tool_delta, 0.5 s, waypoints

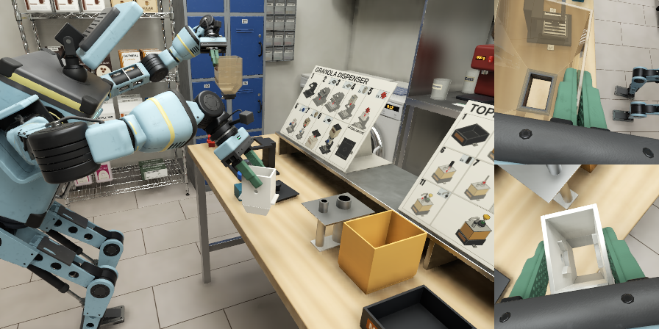R 31 355 712, 63 75 -21, -32 0 -95, 52. L -131 176 1417, 17 67 -73, -97 -1 -23, 3. Base. Camera 542, 0 41 91, 100 0 0

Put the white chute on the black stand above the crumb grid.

R493517461544500451490 L500500499500500500497 B500500500
